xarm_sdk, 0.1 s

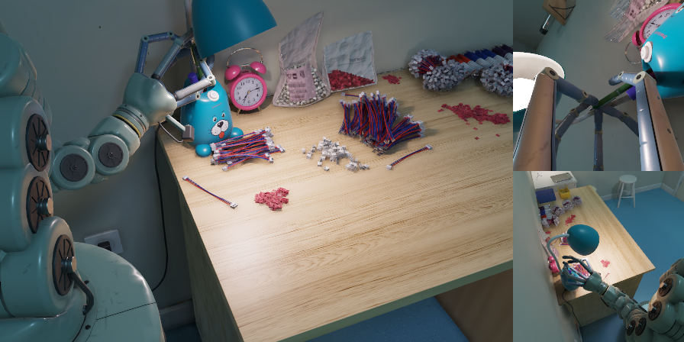R 501 -341 217, 58 -76 31, 78 62 5, 7, tips 0 -11 165, 41 -13 192, 5 7 165, -5 7 165, -18 -6 192. Camera -365 -125 634, 72 -27 -63, -36 -93 0
arm.set_servo_cartesian([501.0, -341.5, 217.4, 8.6, 71.8, -43.5])
arm.set_gripper_position(30)
arm.move_thumb(0.0, -10.5, 164.9)
arm.move_index(40.7, -13.2, 192.5)
arm.move_middle(5.2, 7.1, 164.7)
arm.move_ring(-5.3, 7.3, 165.0)
arm.move_little(-18.4, -6.0, 192.4)

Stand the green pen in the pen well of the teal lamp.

arm.set_servo_cartesian([505.2, -346.7, 211.3, 11.0, 74.2, -39.2])
arm.set_gripper_position(0)
arm.move_thumb(0.0, -5.4, 161.5)
arm.move_index(40.5, -13.1, 192.4)
arm.move_middle(2.1, 3.0, 161.6)
arm.move_ring(-2.3, 3.3, 162.6)
